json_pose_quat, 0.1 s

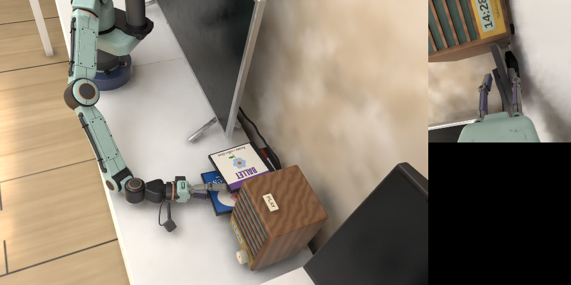R 263 494 45, -44 90 -3, 3 -1 -100, 33. Camera 722 574 850, -59 -15 -80, -39 92 12
{"arm": {"position": [0.263, 0.494, 0.045], "rotation": [0.681, -0.696, -0.170, 0.151], "gripper": 0.033}}

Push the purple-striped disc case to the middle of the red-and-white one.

{"arm": {"position": [0.262, 0.498, 0.045], "gripper": 0.032}}
